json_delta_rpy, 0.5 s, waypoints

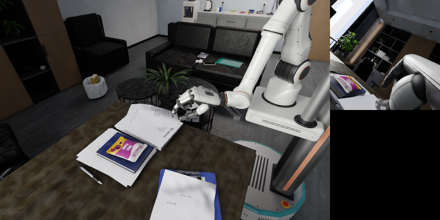R 454 438 910, 63 39 -67, 57 35 74, 15, tips 21 41 176, 24 91 177, 7 62 105, -14 57 94, -30 55 84. Camera 173 1021 1416, 42 -68 -60, -86 -51 -1

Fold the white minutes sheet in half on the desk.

{"arm": {"position": {"x": 94.4, "y": -73.9, "z": 9.1}, "rotation": {"roll": 0.3, "pitch": -0.4, "yaw": -0.2}, "thumb": {"thumb_x": -0.2, "thumb_y": -0.2, "thumb_z": 0.0}, "index": {"index_x": 0.7, "index_y": 0.8, "index_z": 0.4}, "middle": {"middle_x": -1.3, "middle_y": 0.0, "middle_z": 0.0}, "ring": {"ring_x": -0.1, "ring_y": 0.5, "ring_z": -0.6}, "little": {"little_x": 0.2, "little_y": 0.2, "little_z": -0.4}}}
